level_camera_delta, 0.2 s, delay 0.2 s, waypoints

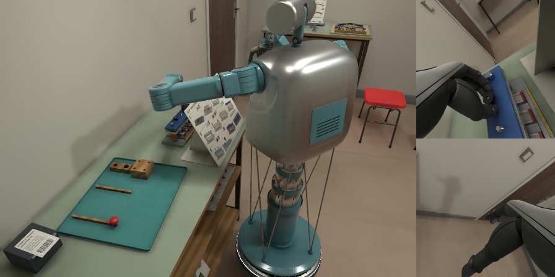R 247 656 1659, 0 100 0, -50 0 86, 96, tips 15 -12 123, 21 106 124, 4 106 125. L -147 777 1421, 0 100 0, -9 0 -100, 29, tips 15 -25 124, 24 -69 125, 6 -69 125. Base. Camera 898, -2 57 82, 100 3 0

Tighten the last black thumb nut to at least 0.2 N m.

R500500500500500500500 L500499500500507500490t500494500i500504500m500505500 B500500500
